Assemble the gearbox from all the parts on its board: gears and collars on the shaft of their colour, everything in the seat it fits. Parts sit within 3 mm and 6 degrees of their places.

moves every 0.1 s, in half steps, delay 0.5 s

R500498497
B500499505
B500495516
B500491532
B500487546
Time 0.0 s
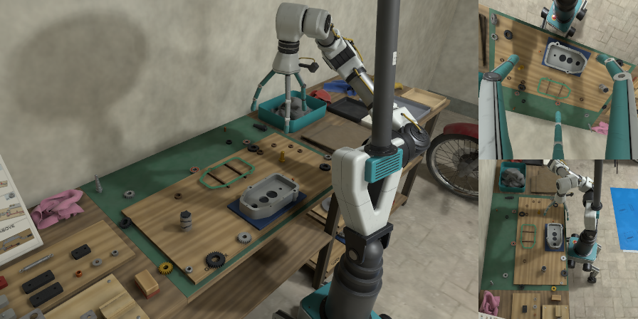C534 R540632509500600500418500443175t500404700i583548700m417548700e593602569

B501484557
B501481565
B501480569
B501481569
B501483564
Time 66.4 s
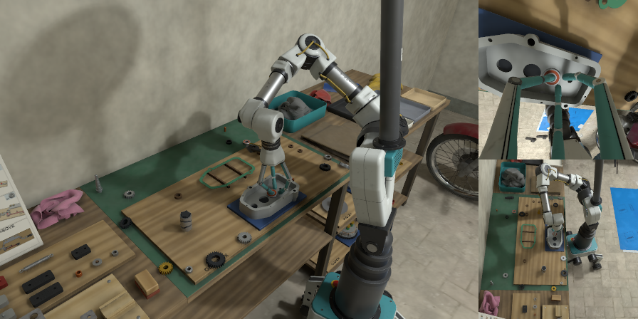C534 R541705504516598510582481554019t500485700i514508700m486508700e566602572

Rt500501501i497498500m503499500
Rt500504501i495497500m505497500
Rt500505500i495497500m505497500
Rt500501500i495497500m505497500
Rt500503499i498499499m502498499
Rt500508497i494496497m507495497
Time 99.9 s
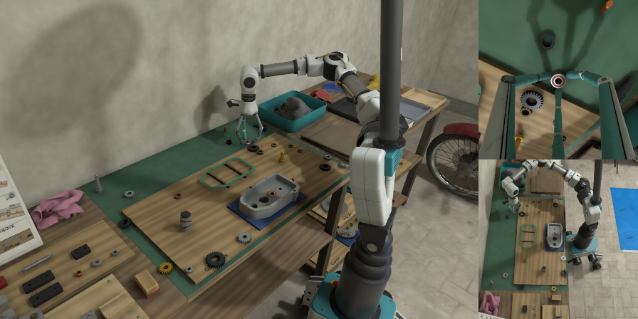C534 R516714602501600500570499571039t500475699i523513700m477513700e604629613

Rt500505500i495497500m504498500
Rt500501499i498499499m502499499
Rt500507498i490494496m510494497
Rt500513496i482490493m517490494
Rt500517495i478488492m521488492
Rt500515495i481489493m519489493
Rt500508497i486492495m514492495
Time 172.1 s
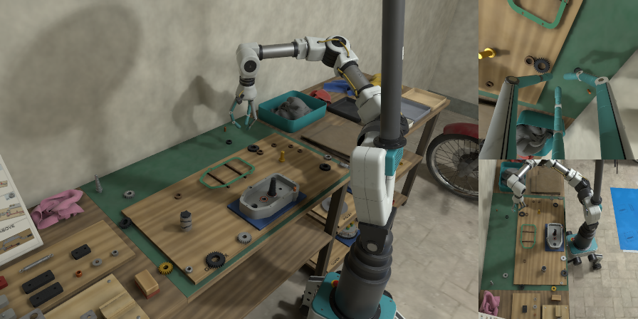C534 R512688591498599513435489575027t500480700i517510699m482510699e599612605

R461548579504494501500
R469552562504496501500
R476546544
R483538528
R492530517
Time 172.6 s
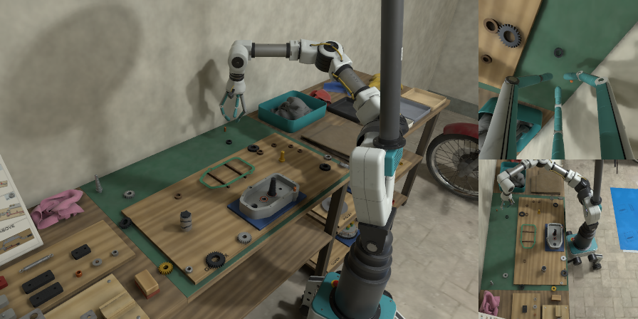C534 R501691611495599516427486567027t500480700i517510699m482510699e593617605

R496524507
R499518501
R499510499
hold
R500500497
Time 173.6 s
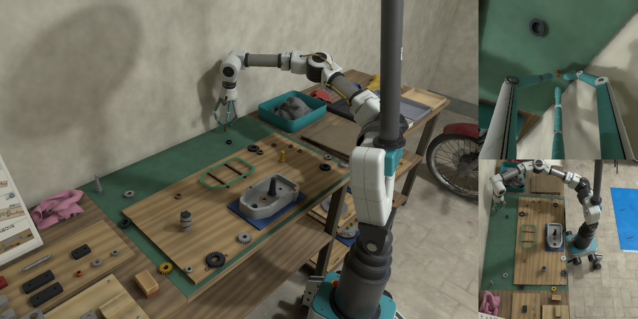C534 R492706628494598518425484564027t500480700i517510699m482510699e585627604

R496510496t500501500i499499500
R497514497t500504499i495497499m504497499
R499516496t500501500i499499500m501499500
R500516497t500503499i497498499m503498499
R503516497t500499501i501501501m500501501
R503512497
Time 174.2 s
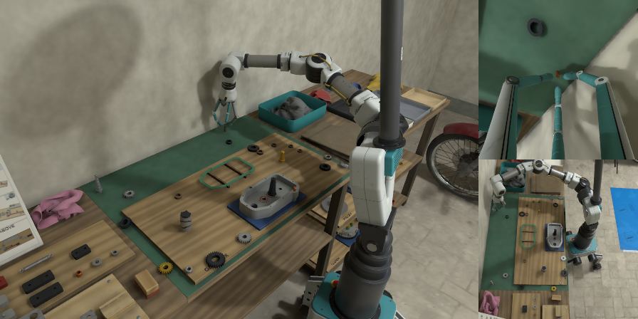C534 R492707628494598518425484564026t500481700i517510699m483510699e585628604

R503510497m499501501
hold
hold
hold
hold
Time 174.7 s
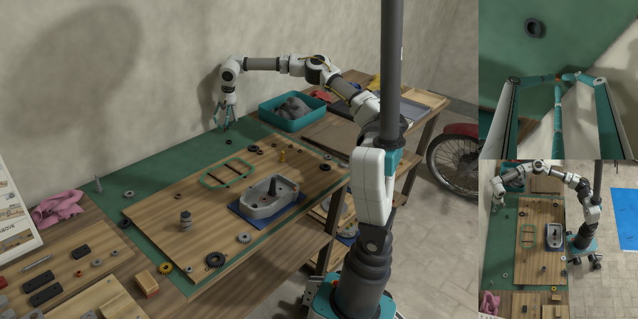C534 R491710628494598518425484564020t500484699i514508699m486508699e584630604

hold
R500496497
hold
Rt500504500i497498500m503498500
Rt500507500i495497500m505497500
Rt500507500i495497500
Rt500507500i495497500m505497500
Rt500507500i495497500m505497500
Rt500502500i499499500m501499500
Rt500506497i492496497m507496497
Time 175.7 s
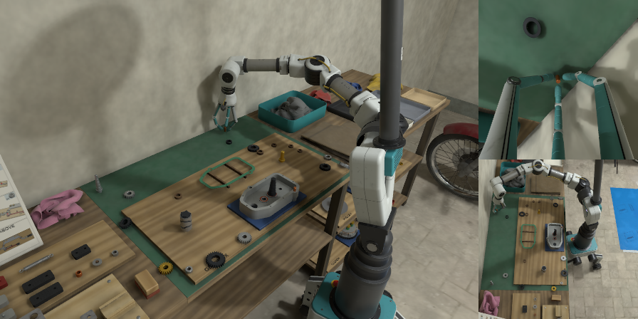C534 R491712628494598518425484564021t500483700i515508700m486509700e584630604

Rt500511494i486492493m514492493
Rt500515494i481489491m518489492
Rt500513495m518490492
hold
hold
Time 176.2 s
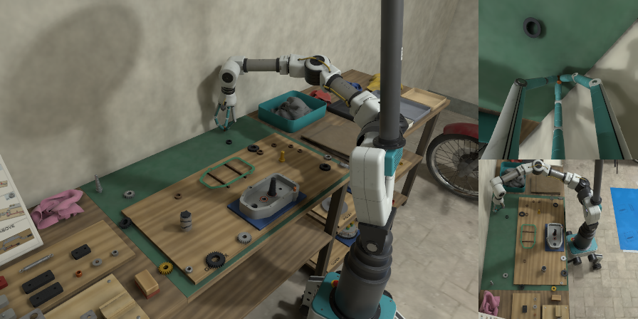C534 R491712628494598518425484564007t500492701i510506701m490506700e584630604

Ri482491492
R501496496
hold
R501494496
hold
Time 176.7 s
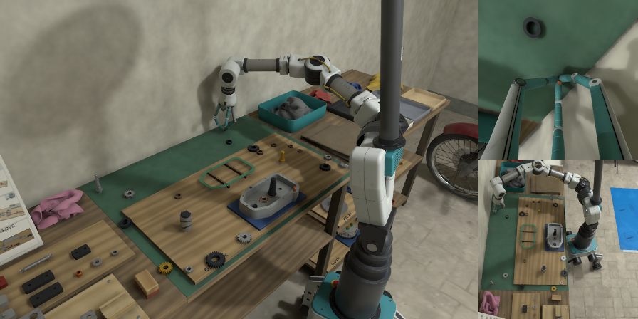C534 R491712628494598518425484564004t500494699i508504699m491505699e584630604

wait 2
R501490496
R500480494t500512496i481492492
R500460494
R503444492
R506428480
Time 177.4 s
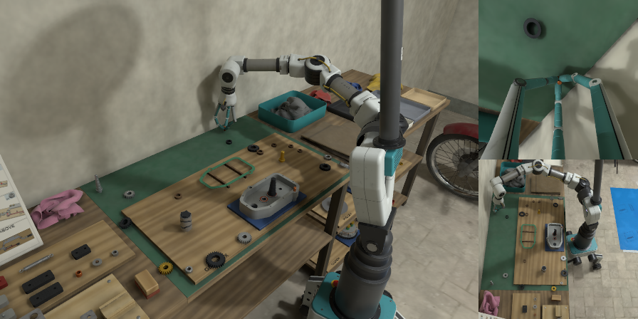C534 R491712628494598518425484564004t500494699i508504699m491505699e584630604

R510424465e506462492
R515428445
R521438428
R525446418
R524452414
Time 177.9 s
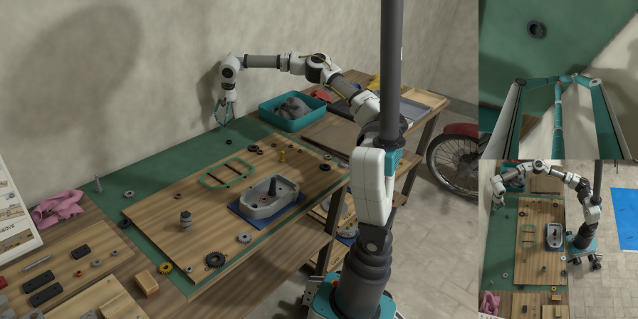C534 R491705627494598518425483564004t500494699i508505699m491505699e585628604

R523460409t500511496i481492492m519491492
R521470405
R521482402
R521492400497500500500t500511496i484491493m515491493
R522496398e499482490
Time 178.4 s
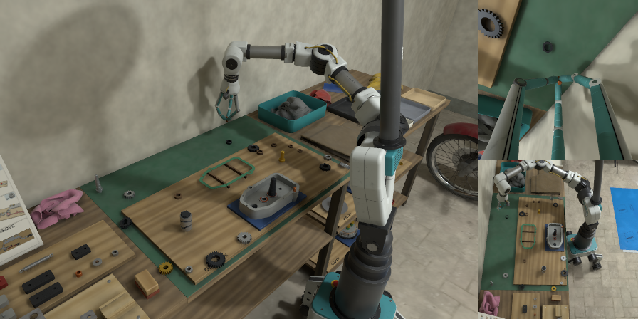C534 R495692615493598518425483563004t500494699i508505699m491505699e588619603

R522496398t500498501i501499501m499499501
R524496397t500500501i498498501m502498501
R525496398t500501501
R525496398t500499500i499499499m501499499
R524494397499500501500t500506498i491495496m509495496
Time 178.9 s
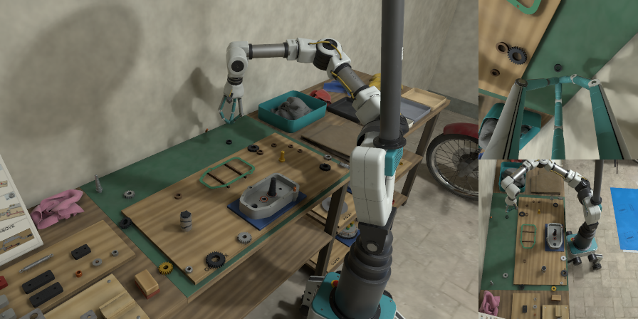C534 R499688595493598518425483564000t500497698i505504698m495504698e590613602

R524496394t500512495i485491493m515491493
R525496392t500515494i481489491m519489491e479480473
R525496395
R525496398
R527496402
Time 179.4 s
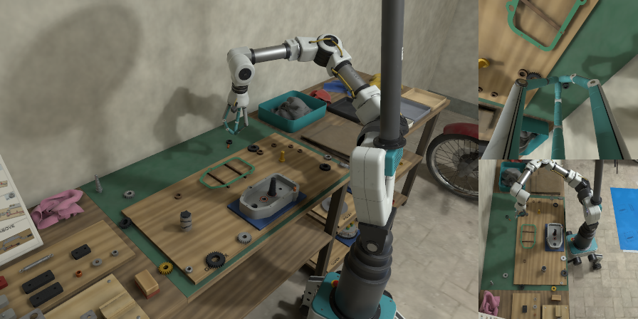C534 R504687573493598518425483564000t500495699i506504700m494503700e589609599

R528496404
R528498404499500501500
R528500401e474482463
R525500398
R524498397
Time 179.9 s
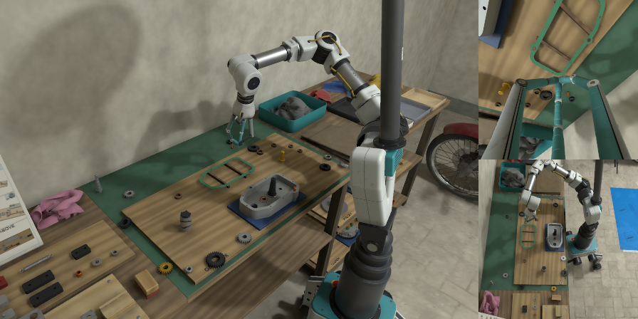C534 R509687552492598517425483564000t500497699i504503699m495503699e585604593

R522498395
R524500397
R524508400
R523514404e465492445
R517522418e467496451
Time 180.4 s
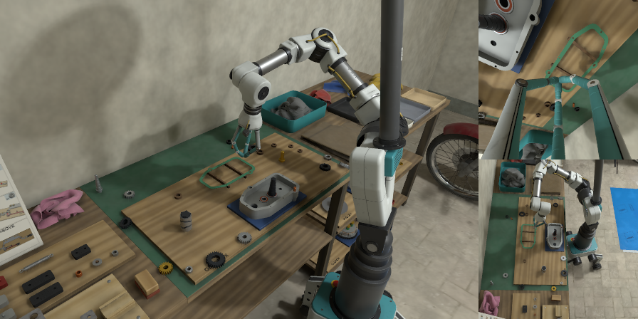C534 R514687531492598517425482564000t500497699i504503699m495503699e579600585

R514526435
R508526455499500501500
R507524470
R504518484
R501514493
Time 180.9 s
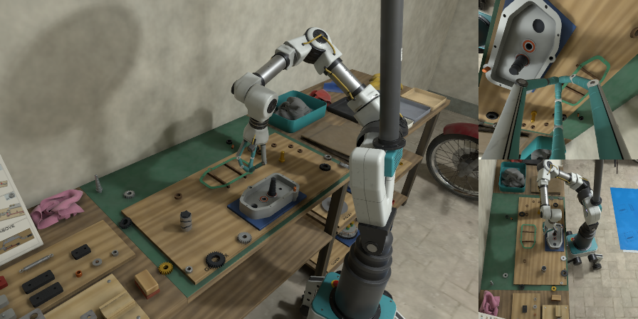C534 R519688510492598517425483564000t500497699i504503699m495503699e571597572

R500510497
R501506499
hold
R503500497
hold
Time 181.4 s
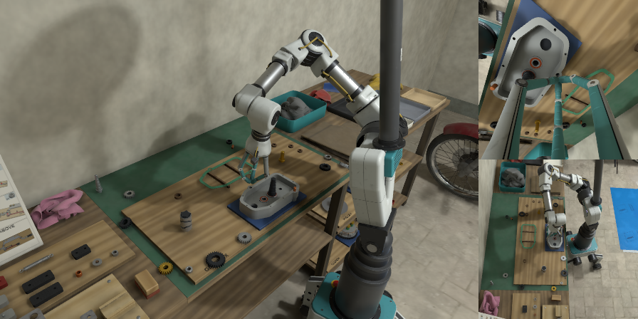C534 R520694503491598517425482564000t500497699i504503699m495503699e566597566

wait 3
R500490500500502500500t500511496i486491494m514491494
R497480506500504500500t500512496i484490493m516490493
R494472520499510499500t500508497i489493495m511493495
R492470537497516500500t500501499i496497498m504497498
R485476561496526501500t500493500i505502500m495502500
R482484583496532501500t500496500i502501500m498501500e535506558
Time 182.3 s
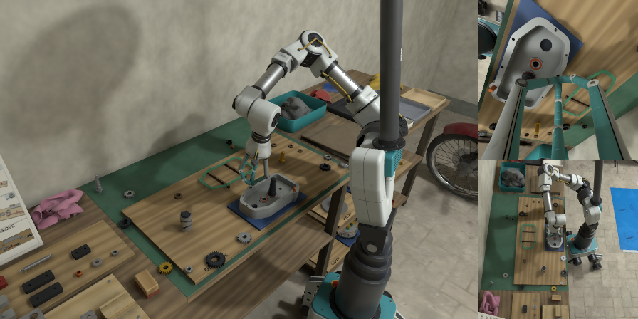C534 R520695503491598516425483564000t500497699i504503699m495503699e565598566

R478494602494536500500t500493500i506503500m495504500e540512565
R475500613494538500500t500497500i503502500m497502500
R475504619494538500500t500496500i504502500m496502500
R475502619494540500500t500497500i503502500m497502500
R475502619494538500500
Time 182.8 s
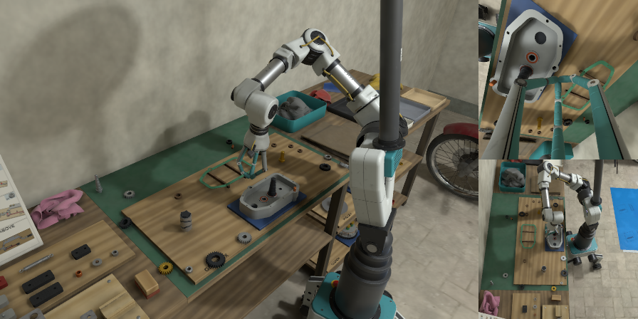C534 R519691507492598516429484569000t500495699i505503699m494503699e569597570

R472504619496540501500t500497500i503502500m497502500e538526552
R473506620496538501500i502501500e535524547
R475504619496538501500t500497500i502501500m498501500e534524542
R478502619496538501500e531526540
R479506620496540501500t500498500i502501500m498501500e527530538
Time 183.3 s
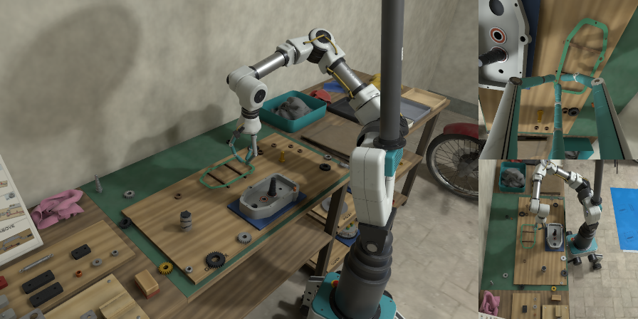C534 R514690532496599512453488587015t500486699i512507699m488507699e578601585

R480508619494538500500e523530534
R480512613496536501500
R482528603496530501500
R480548593497526500500
R483556576499520501500
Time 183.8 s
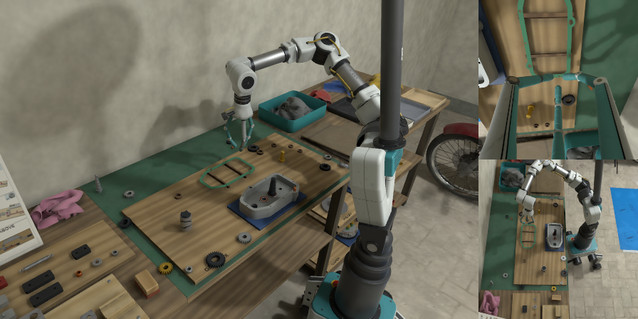C534 R509691555499600509477491597022t500482699i515509699m485509699e586606595

R486554557500514500500t500499500i501501500m499500500
R492548537501510501500
R494540523
R497530511
R499520504
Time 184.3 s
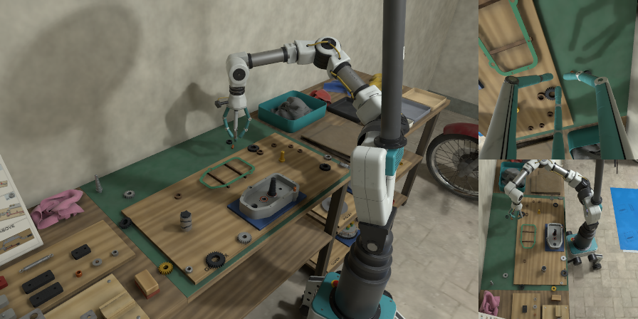C534 R504697581500600504504496600026t500481699i517510699m483510699e589613601

R499514499500500500500
R500510497
hold
R500500497
hold
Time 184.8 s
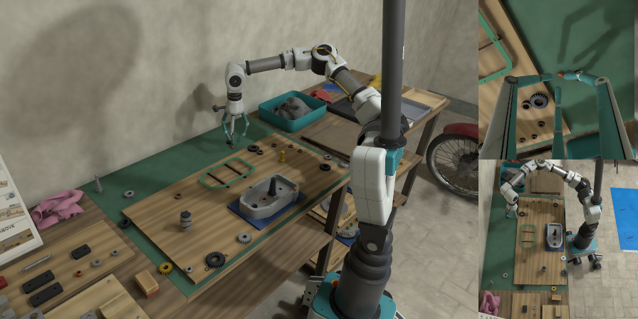C534 R502707590501600504512496599028t500480699i518510699m482510699e588619603

hold
R500498497
R499500496
R497506494
R497508494
R497510494t500504499i494496498m506497498
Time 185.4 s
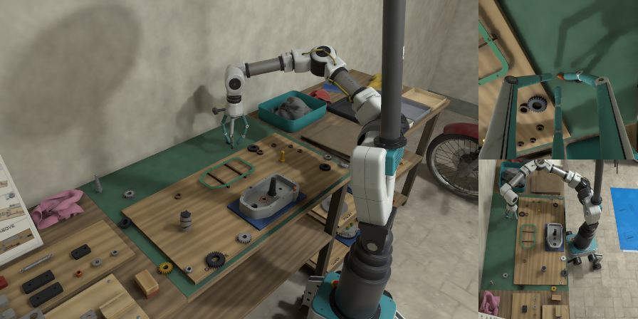C534 R502710590501600504512496599028t500480699i518510699m482510699e588620603

R499508496t500501500i499499500m501500500
R499508496t500502499i497498499m503498499
R500508497t500506499i492496498m508496498
R500510497t500499500i500500501m500500501
R501510499t500502500i496498500m503498500
R501508496t500498502i505502502m495502502
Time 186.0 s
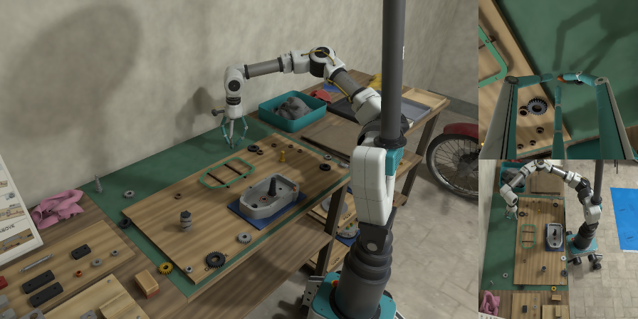C534 R501711590501600504512496599022t500482699i515508698m485508698e587621603

R501506496t500499501m497502501
Ri504502501e496500499
hold
hold
hold
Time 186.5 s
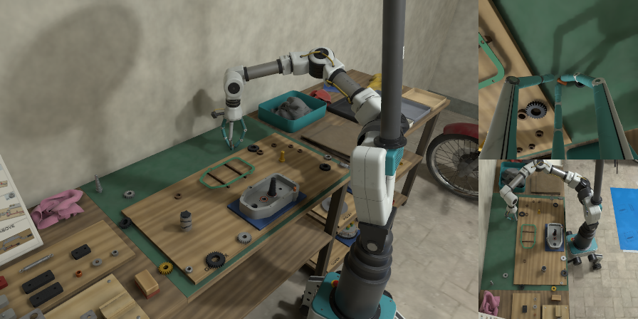C534 R501714590501600504512496599016t500483698i512507699m488507699e586622603

hold
Ri499500500m501500500
R501498499t500501500
R503498500t500502500m501499500
Rt500503499i495497498m505497498
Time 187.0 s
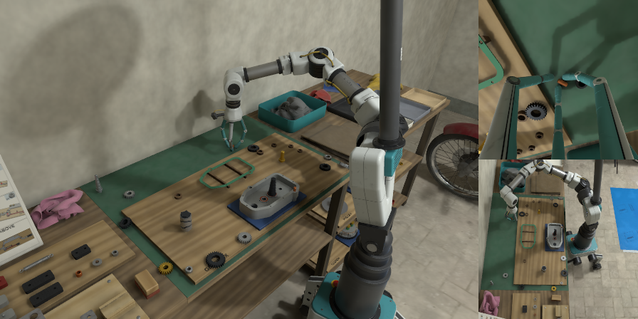C534 R501715590500600504512496599021t500483699i515508700m485509700e586622603

Rt500508498i489493496m511493496
R501498499t500500501i501500501m499500501
Rm495503502
Rt500496501i505505502m494504502
Ri502502500m498502500
Rt500498500
Rm501500500
Rt500504500i496497500m504497500
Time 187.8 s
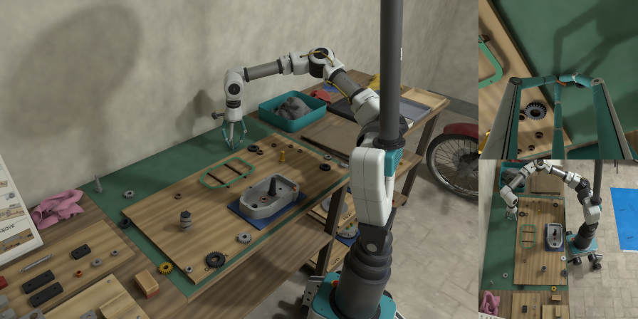C534 R501715590501600504512496599007t500489698i509504698m491504697e586622603

hold
Ri496497500m504497500
Rt500504500i495498500m504498500
Ri495498500m505498500
Rt500500501i499500500m500500499
Rt500503499i494497497m506497497
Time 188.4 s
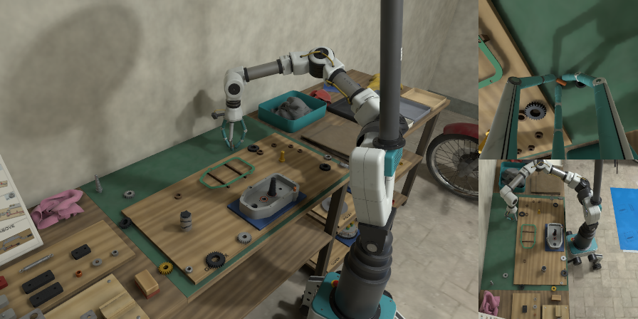C534 R501715590501600504512496599017t500486699i513508700m487508700e586622603

Rt500506497i490494495m510495495
Ri490495496m510495497
Ri491496497
hold
Rm508497497
hold
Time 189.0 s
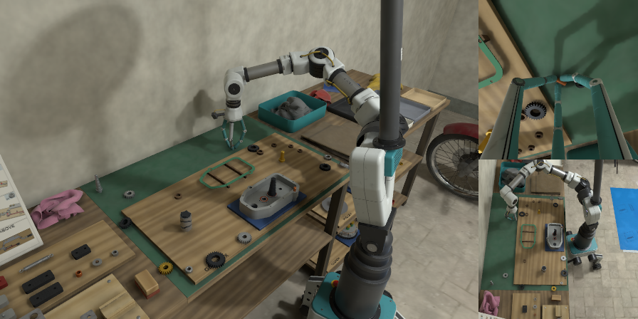C534 R501715590500600504512496599008t500490700i510505700m490505699e586622603

hold
hold
hold
R500496497
R501494499
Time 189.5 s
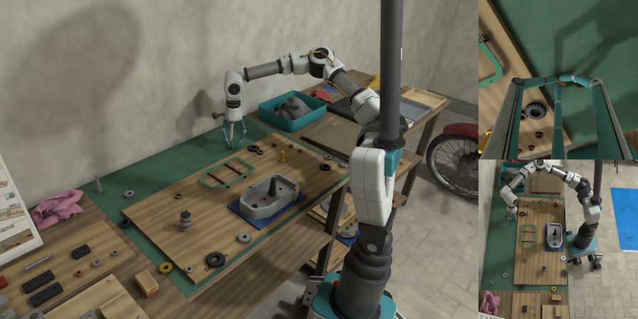C534 R501715590501600504512496599005t500491699i509504699m492504699e586622603

R501492499
R503492497
R503492497i493498498m508497498
R501490496i492498498
Ri492497497
R500492497
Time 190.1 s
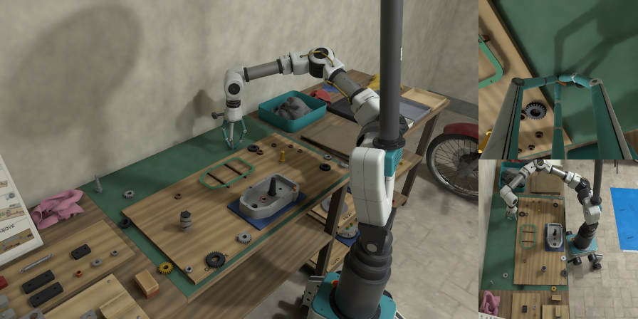C534 R501714590501600504512496599005t500492698i508503699m492504699e586622603

R500492497
R500492497
R500492497
R500492497
R500492497
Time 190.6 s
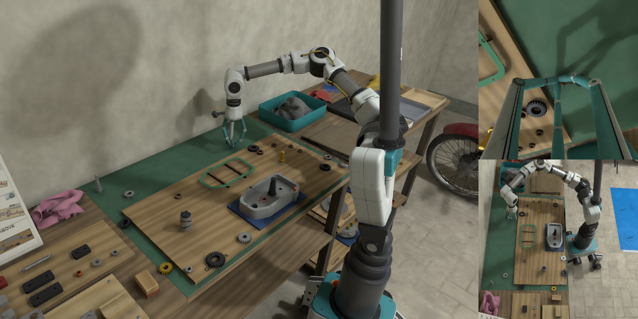C534 R501713590501600504512496599001t500494697i507503699m493503699e587621603

R501492499
R501492499
hold
hold
hold
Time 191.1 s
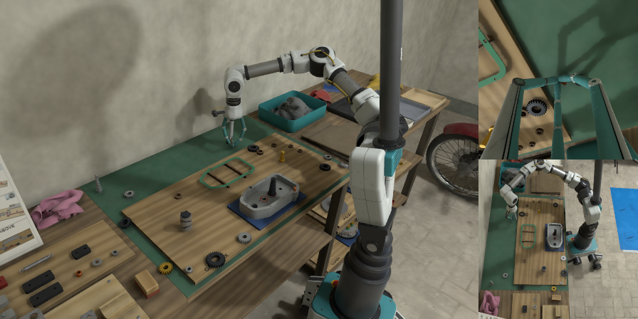C534 R501712590501600504512496599001t500494697i507502699m493503699e587621603

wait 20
R500494497
R501488496497500500500
R503480494496498499500
R504474493493498499500
R506468486490496499500
R507466482487494496500
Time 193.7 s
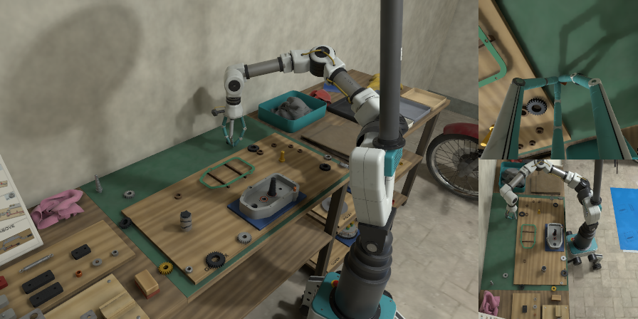C534 R501711590501600504512496599001t500494697i507502699m493503699e587621603

R510466476483492494500
R510470473483490494500
R510474470480490494500
R510476467480492494500
R510478465479490493500
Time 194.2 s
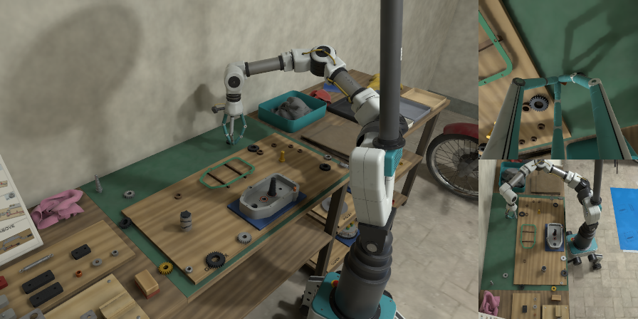C534 R501708589501600501511499599001t500494697i507502699m493503699e588620603

R510480462479490493500
R510480459477490494500
R508480458477490494500
R510482459477490494500
R510484459476490493500
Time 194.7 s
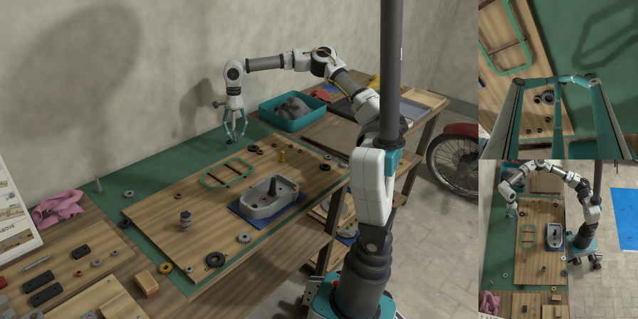C534 R504702583505599487504513599001t500494697i507502699m493503699e588622604

R511486460476490493500
R511488460477488492500e486518494
R507488459477488494500
R506488458477488494500
R506492458476490493500
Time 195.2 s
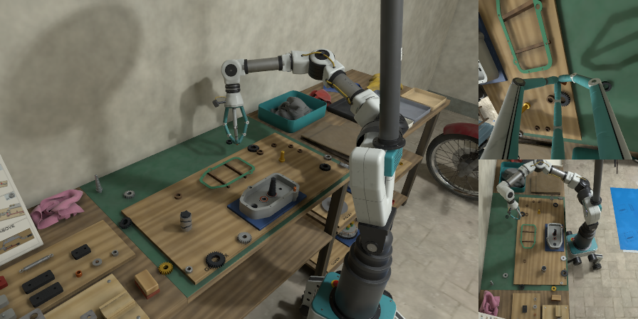C534 R506698574511595472498529596001t500494697i507502699m493503699e587625604

R506494458476490493500
R507496456476490493500
R510496456477490494500
R508494455477488494500
R508494455476488493500
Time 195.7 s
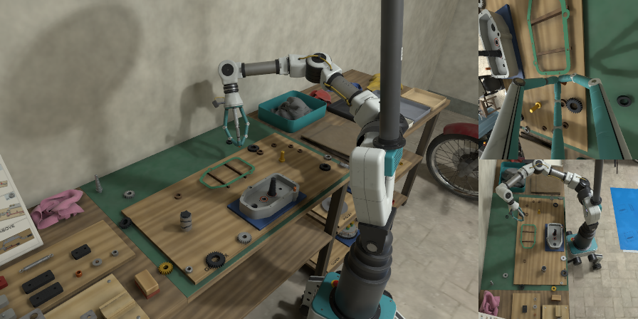C534 R508695565518589457492545589001t500494697i507502699m493503699e584628604

R507494453476488493500
R508494455476490493500
R507494456476490493500
R508496455476490493500
R507496453476488493500
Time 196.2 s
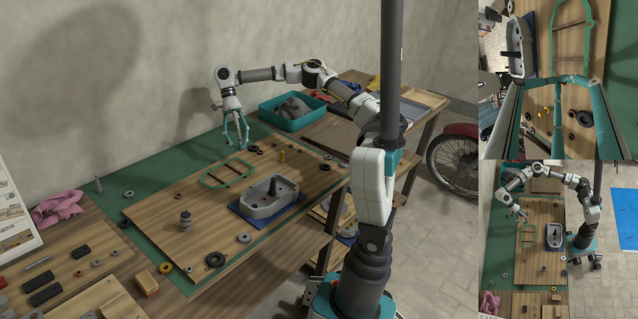C534 R510694556526579445488560579001t500494697i507502699m493503699e581634603

R508498455477488494500
R508498455477490494500
R508498455479490493500
R507498453477490492500e475530480
R506496452476490493500e475530477
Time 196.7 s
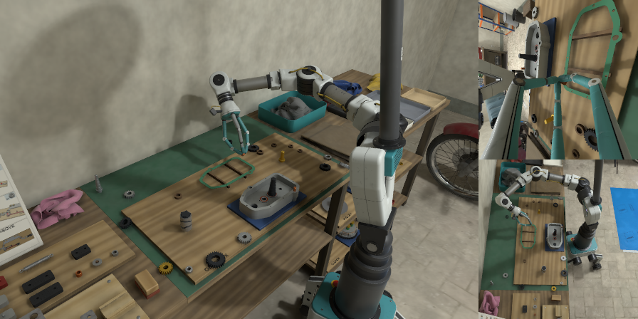C534 R511692546535567434485573566001t500494697i507502699m493503699e576641601

R507498453477490494500e475532477
R507498453479490496500e477536480
R507498453480490494500
R508498452482492493500
R507496453483492494500
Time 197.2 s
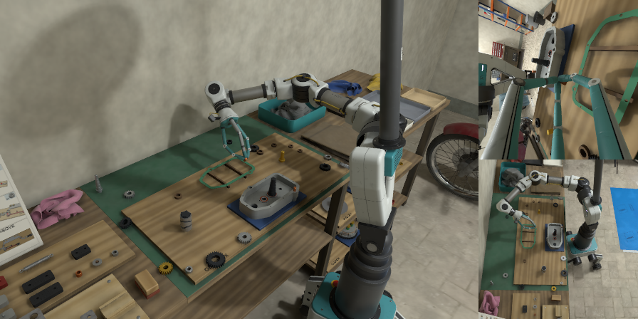C534 R513691537543553427484584552001t500494697i507502699m493503699e572648598

R508498452484492496500
R507500450486492497500
R507502450487494496500
R507502450487494496500
R506502452487494496500
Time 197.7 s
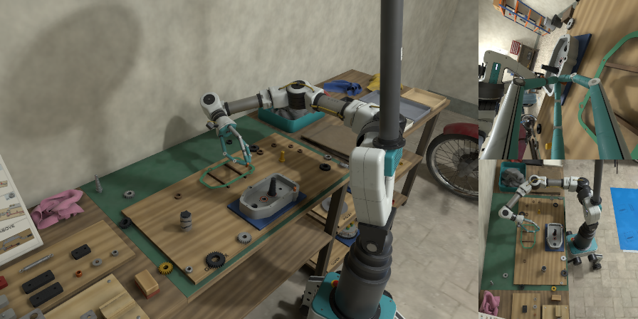C534 R515690527551539423485592537001t500494697i507502699m493503699e568654594

R507504453487496496500
R507508456489496497500
R508508458489496497500e486522480
R506508460489496497500
R503508466492496497500
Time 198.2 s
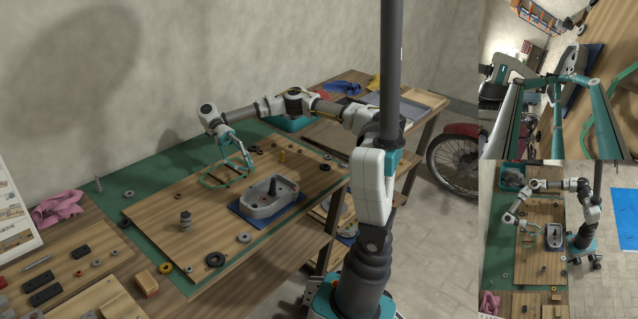C534 R516690517556530423486595527001t500494697i507502699m493503699e564659591

R501512473
R501512484497498500500
R501512493
R501510496
R500508497
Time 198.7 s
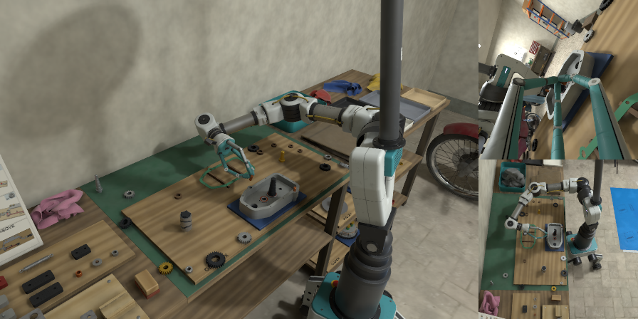C534 R518691509559521422487598517001t500494697i507502699m493503699e562664587

hold
R501502496
hold
R501500496
hold
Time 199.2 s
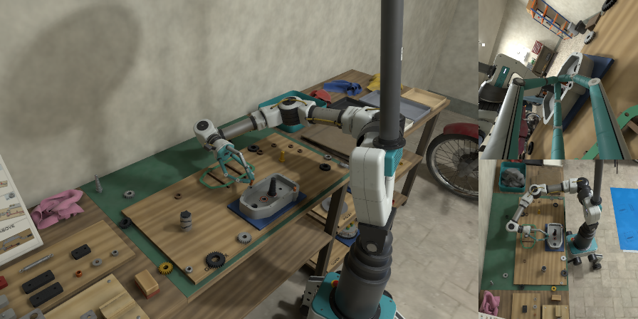C534 R518694506561519423488598514001t500494697i507502699m493503699e561667585

hold
hold
hold
hold
R501500499
R501502499
